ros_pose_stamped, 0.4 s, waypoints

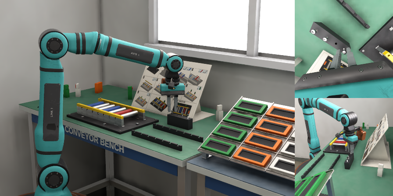R 624 -123 897, 0 0 -100, -92 39 0, 18. Base. Camera -496 -1936 1508, 46 85 -25, 88 -48 -1
pose: {position: {x: 0.6236, y: -0.1226, z: 0.8966}, orientation: {x: -0.554, y: 0.833, z: 0.000, w: 0.001}}
gripper: {position: 0.0184}
base: {forward: 0.0000, left: 0.0000, turn_left: 0.000}

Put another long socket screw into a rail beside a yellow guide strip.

pose: {position: {x: 0.6230, y: -0.1221, z: 0.8970}, orientation: {x: -0.554, y: 0.833, z: 0.001, w: 0.001}}
gripper: {position: 0.0004}
